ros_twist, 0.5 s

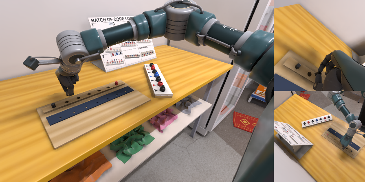R 640 87 48, -1 0 -100, 100 -9 -1, 1, tips 18 34 106, 19 56 108, 7 44 65, -10 41 57, -21 39 52. Base. Camera 138 249 367, 57 -62 -53, -71 -70 4

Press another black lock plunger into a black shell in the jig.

twist: {linear: {x: -0.023, y: -0.156, z: 0.042}, angular: {x: 0.00, y: -0.01, z: -0.65}}
gripper: {position: 0.000}
thumb: {thumb_x: 0.000, thumb_y: 0.000, thumb_z: 0.000}
index: {index_x: 0.000, index_y: 0.000, index_z: 0.000}
middle: {middle_x: 0.000, middle_y: 0.002, middle_z: -0.004}
ring: {ring_x: -0.001, ring_y: 0.004, ring_z: -0.003}
little: {little_x: -0.001, little_y: 0.003, little_z: -0.003}
cmd_vel: {linear: {x: 0.000, y: 0.000}, angular: {z: 0.000}}
